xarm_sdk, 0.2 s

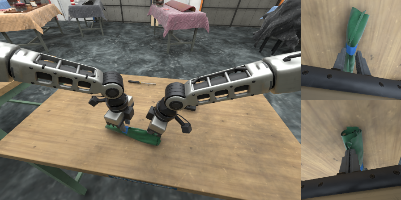R 407 14 900, 10 33 -94, -96 28 0, 1. L 422 118 906, 8 -3 -100, 94 -32 8, 25. Base. Camera 123 4 1324, 73 3 -68, 5 -100 0
right.set_servo_cartesian([406.9, 14.5, 900.1, -179.8, 20.1, -106.2])
right.set_gripper_position(9)
left.set_servo_cartesian([422.0, 117.8, 905.8, 175.4, 0.2, 71.4])
left.set_gripper_position(193)
base.move(0.0, 0.0, 0.0)

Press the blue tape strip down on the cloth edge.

right.set_servo_cartesian([406.9, 14.4, 900.1, -179.8, 20.1, -106.2])
right.set_gripper_position(23)
left.set_servo_cartesian([419.2, 118.9, 906.7, 171.7, -0.2, 71.4])
left.set_gripper_position(100)
base.move(-0.1, 0.1, 0.0)
